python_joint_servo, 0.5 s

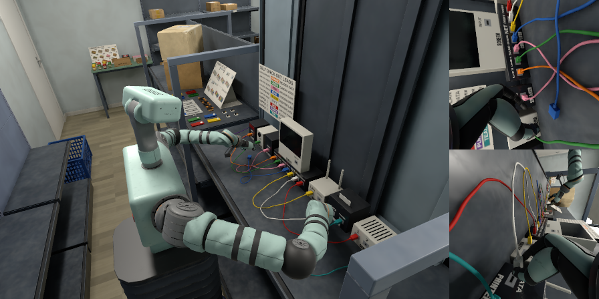R joints 69 58 -81 89 101 -18 -67, 586 -157 62, 70 3 -71, -4 100 0, 4, tips 13 27 104, 13 50 105, 6 37 53. L joints 25 64 -30 110 40 -71 23, 523 388 70, 36 61 -71, -86 51 0, 21, tips 13 -16 104, 13 -62 105, 6 -37 62. Torso joints 387. Base. Camera -13 -774 882, 27 80 -53, 93 -36 -7
right.servo_j([1.200, 1.018, -1.422, 1.559, 1.763, -0.322, -1.161])
right.gripper.move(0.004)
right.move_thumb(0.013, 0.027, 0.104)
right.move_index(0.013, 0.050, 0.105)
right.move_middle(0.006, 0.037, 0.053)
left.servo_j([0.442, 1.117, -0.520, 1.922, 0.699, -1.248, 0.403])
left.gripper.move(0.021)
left.move_thumb(0.013, -0.016, 0.104)
left.move_index(0.013, -0.062, 0.105)
left.move_middle(0.006, -0.037, 0.062)
torso.move(0.387)
base.move(0.000, 0.000, 0.000)

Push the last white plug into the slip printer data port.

right.servo_j([1.075, 0.917, -1.230, 1.383, 2.043, -0.475, -1.521])
right.gripper.move(0.000)
right.move_thumb(0.015, 0.042, 0.099)
right.move_index(0.016, 0.036, 0.100)
left.servo_j([0.441, 1.118, -0.519, 1.924, 0.699, -1.248, 0.404])
left.gripper.move(0.020)
